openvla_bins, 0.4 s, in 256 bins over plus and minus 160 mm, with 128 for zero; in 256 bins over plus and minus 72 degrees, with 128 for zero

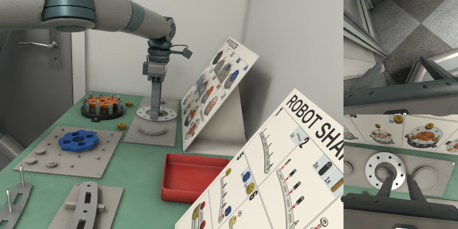R -53 -6 977, -8 93 35, -5 34 -94, 42. L -464 460 1304, 36 91 21, -25 31 -92, 128. Camera 1218, 8 -93 -35

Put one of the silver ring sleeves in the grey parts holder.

88 97 128 127 135 130 52 128 128 128 128 128 128 255
